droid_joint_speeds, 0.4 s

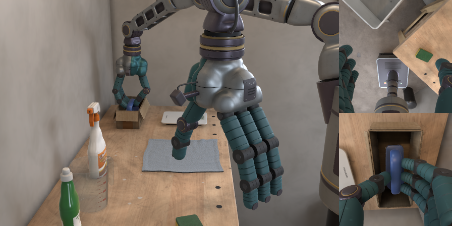R joints 70 55 -16 44 11 58 -36, 243 -1082 105, 2 -6 -100, 71 -70 6, 21, tips 0 -25 231, 37 24 234, 0 24 234, -37 24 234. L joints -27 50 -11 79 -12 59 116, 752 -40 316, 0 0 -100, 0 -100 0, 202, tips 0 120 232, 37 -117 234, 0 -117 234, -37 -117 234. Torso joints 278. Camera 1315 472 699, -61 -72 -33, -76 65 0

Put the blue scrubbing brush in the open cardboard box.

[0.01, 0.04, 0.00, -0.03, 0.00, -0.01, 0.00, 0.91, 0.000, -0.039, 0.015, 0.000, 0.023, 0.007, 0.000, 0.023, 0.007, 0.000, 0.023, 0.007, 0.00, 0.00, 0.00, 0.00, 0.00, 0.00, 0.00, 0.00, 0.000, 0.000, 0.000, 0.000, 0.000, 0.000, 0.000, 0.000, 0.000, 0.000, 0.000, 0.000, 0.000]
